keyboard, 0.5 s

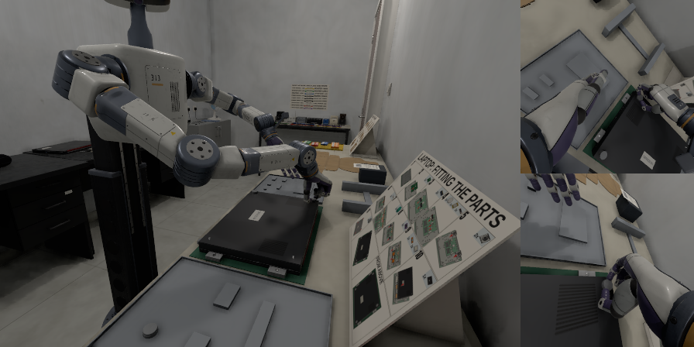R 198 361 826, 2 100 2, 75 -2 66, 9, tips 17 30 107, 18 63 108, 6 45 70, -10 42 62, -21 40 56. L 105 270 966, 1 50 -86, -70 -61 -37, 30, tips 56 -104 74, 27 -143 97, 4 -154 102, -18 -145 97, -40 -123 85. Base. Camera 380, 1 30 95, 100 -3 0

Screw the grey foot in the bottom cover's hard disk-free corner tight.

R> f1 thumb -13 0 0 index 12 -1 0 L> x1
